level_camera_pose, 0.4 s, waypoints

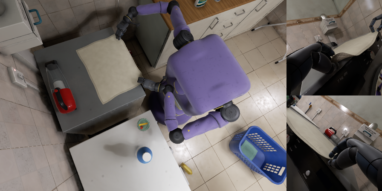R -63 975 713, -35 82 -45, -49 -57 -66, 6, tips 17 28 107, 26 50 108, 7 50 108. L 102 979 376, -53 77 35, 82 57 -3, 2, tips 18 -35 103, 26 -53 105, 7 -53 105. Camera 990, 11 96 27, 99 -12 0
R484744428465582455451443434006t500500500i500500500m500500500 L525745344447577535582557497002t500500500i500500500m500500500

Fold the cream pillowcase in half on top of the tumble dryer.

R484744428465583456451444434000t500502499i500500499m500491499 L525745344447577535582557497000t500497499i500504499m500501500
